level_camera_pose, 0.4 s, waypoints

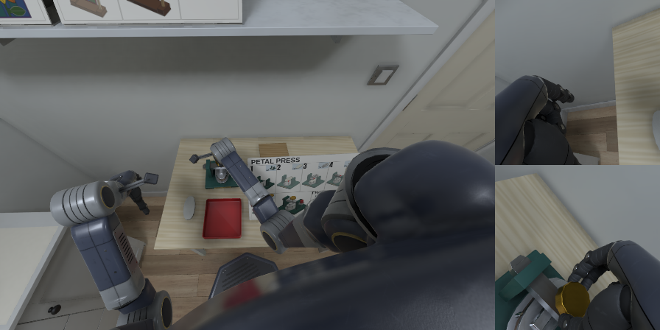R -126 661 457, 1 100 0, -32 0 95, 33, tips 16 23 124, 24 71 125, 5 71 125, -10 41 59, -21 40 53. L -325 507 223, 0 100 0, 45 0 -89, 72, tips 15 12 123, 16 -106 124, 6 -43 74, -10 -40 66, -21 -39 60. Base. Head -27 57. Camera 788, 0 84 55, 100 0 0
R468665364501600500468500595033t500500500i500500500m500500500r500500500l500500500 L419627306500600500545500411072t500500500i500500500m500500500r500500500l500500500 B500500500 E500500

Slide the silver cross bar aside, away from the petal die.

R469665364500600500408500539018t501530490i499485496m500485495r500500498l500501499 L419627306500600500546500411072
